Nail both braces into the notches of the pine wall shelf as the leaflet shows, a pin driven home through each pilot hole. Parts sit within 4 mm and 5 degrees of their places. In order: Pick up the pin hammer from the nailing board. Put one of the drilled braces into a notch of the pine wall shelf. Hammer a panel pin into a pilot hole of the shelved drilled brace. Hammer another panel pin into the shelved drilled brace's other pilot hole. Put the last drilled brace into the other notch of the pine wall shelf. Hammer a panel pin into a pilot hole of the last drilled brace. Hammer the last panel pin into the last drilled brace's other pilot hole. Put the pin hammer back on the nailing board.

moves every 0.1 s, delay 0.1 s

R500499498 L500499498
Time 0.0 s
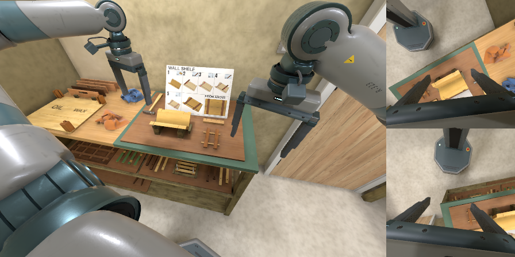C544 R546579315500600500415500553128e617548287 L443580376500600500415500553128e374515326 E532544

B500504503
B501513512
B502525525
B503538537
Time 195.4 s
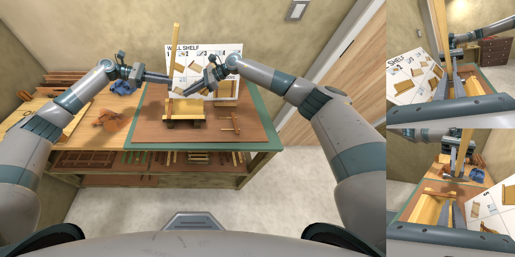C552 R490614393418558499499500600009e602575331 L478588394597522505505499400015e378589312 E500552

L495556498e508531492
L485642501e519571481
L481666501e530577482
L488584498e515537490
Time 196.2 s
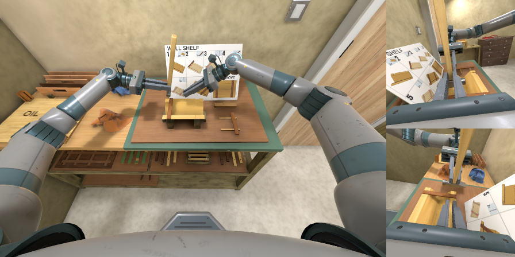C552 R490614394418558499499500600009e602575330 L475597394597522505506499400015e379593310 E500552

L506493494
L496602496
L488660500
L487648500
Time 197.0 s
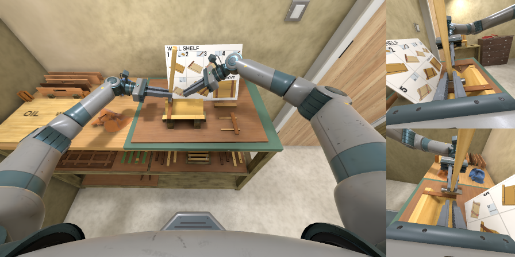C552 R490614394418558499499500600009e602575331 L475607394598521505506499400015e381599309 E500552

L509413498e497460516
L499526497e505515497
L486631497e514566480
L479677496e525583475
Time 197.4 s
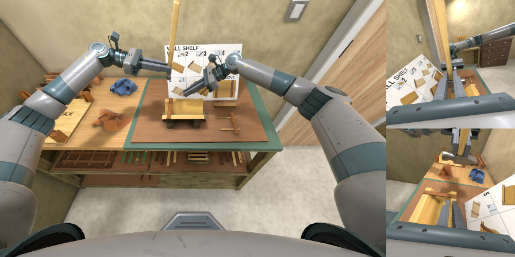C552 R489614394418557499499500600009e602575331 L477586394597523505505500400015e376581315 E500552

L486604495e516548485
L502481497e497492502
L514390498e481442518
L519334499e483419529
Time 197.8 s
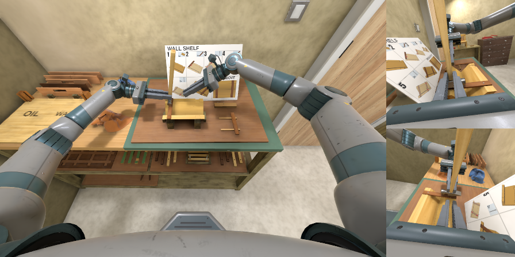C552 R490614394418558499499500600009e602575331 L474612393598520505505499400015e381600308 E500552

L514382496e493444521
L504492496e504500503
L493598500e514551488
L487654504e526575483
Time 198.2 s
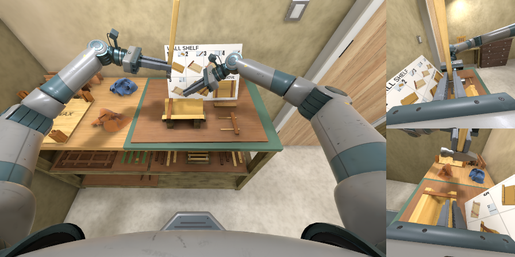C552 R489614394418557499499500600009e602575331 L478583393597523505505500400015e375580315 E500552

L486654503e534569487
L495566499e516528495
L505456496e492481505
L507437495e480464507
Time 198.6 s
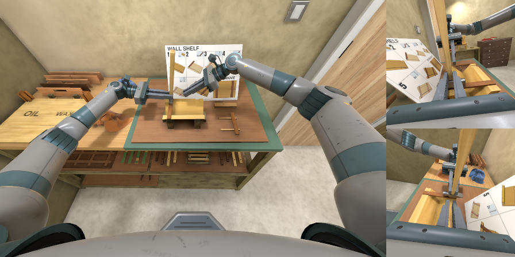C552 R490614394418558499499499600009e602575332 L475618396599516505505500400015e384602311 E500552

L504461499e491480506
L498514497e505506500
L496542497e512522496
L496533499e511517498
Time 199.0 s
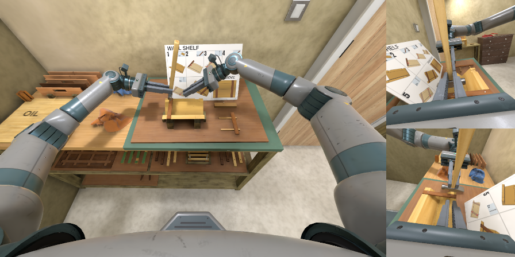C552 R490614394418558499499500600009e602575331 L475611394597522505505500400015e380595311 E500552

L498519500e508509501
L499510499e506504502
Le505503502
hold
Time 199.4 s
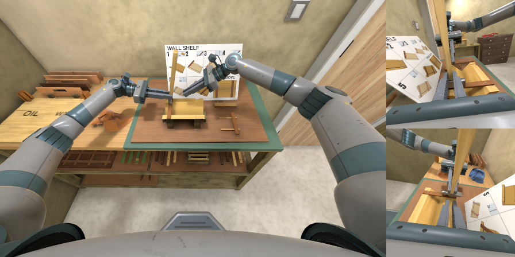C552 R490614394418558499499500600009e602575331 L475617394598521505505500400015e382599310 E500552

hold
hold
hold
L502460499
L504414500
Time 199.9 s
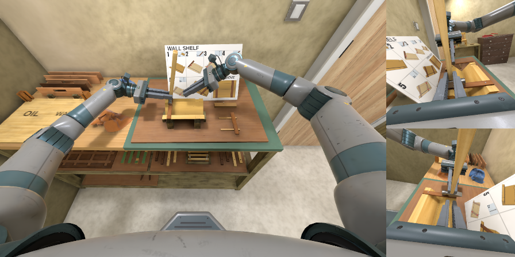C552 R490614394418558499499500600009e602575331 L474617394598520505505500400015e382600310 E500552

L508361500e483436520
L510359497e489432523
L504444497e497474509
L495552499e508527494
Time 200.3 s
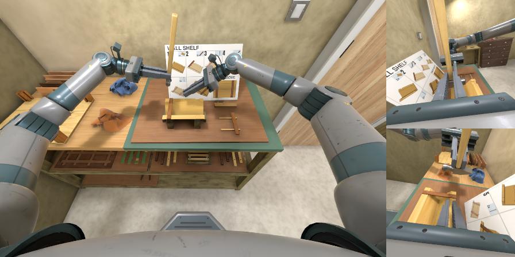C552 R490614393418558499499500600009e602575331 L476582394597522505505500400015e377583314 E500552

L487641502e519568483
L485669502e533578484
L493594499e520542492
L504479496e497492502
